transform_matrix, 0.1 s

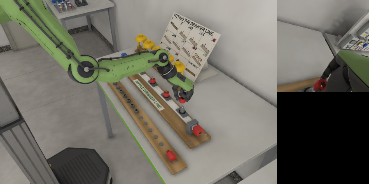R 512 -474 156, -1 1 -100, 58 -82 -1, 12, tips 16 28 124, 16 64 125, 7 45 63, -10 42 56. Base. Camera -48 -939 786, 45 63 -63, 78 -62 -7
matrix: 0.818 0.575 -0.011 0.512 0.576 -0.818 0.006 -0.474 -0.006 -0.012 -1.000 0.156; gripper: 0.012; thumb: 0.016 0.028 0.124; index: 0.016 0.064 0.125; middle: 0.007 0.045 0.063; ring: -0.010 0.042 0.056
base: 0.000 0.000 0.000

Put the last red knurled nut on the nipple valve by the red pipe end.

matrix: 0.802 0.597 0.001 0.514 0.597 -0.802 0.004 -0.474 0.003 -0.003 -1.000 0.147; gripper: 0.000; thumb: 0.016 0.041 0.121; index: 0.017 0.051 0.121
